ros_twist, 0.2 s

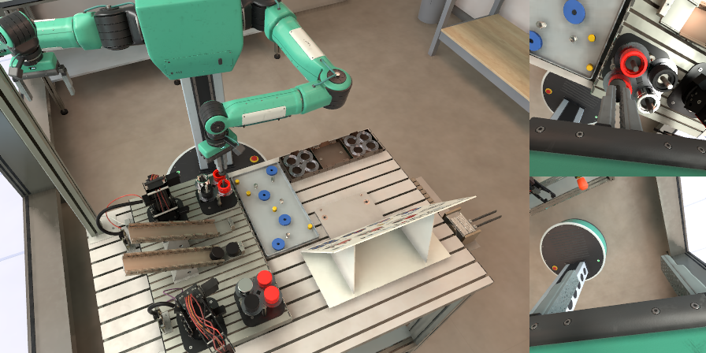R 294 -450 1168, -1 -1 -100, 0 -100 1, 110. L 515 9 966, 0 0 -100, 44 -90 0, 7. Base. Camera 1331 -14 1926, -61 12 -78, 21 98 -1

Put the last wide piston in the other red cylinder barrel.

right_twist: {linear: {x: 0.000, y: 0.000, z: 0.000}, angular: {x: 0.00, y: 0.00, z: 0.00}}
right_gripper: {position: 0.110}
left_twist: {linear: {x: -0.034, y: -0.036, z: -0.026}, angular: {x: 0.00, y: 0.00, z: 0.00}}
left_gripper: {position: 0.000}
cmd_vel: {linear: {x: 0.000, y: 0.000}, angular: {z: 0.00}}
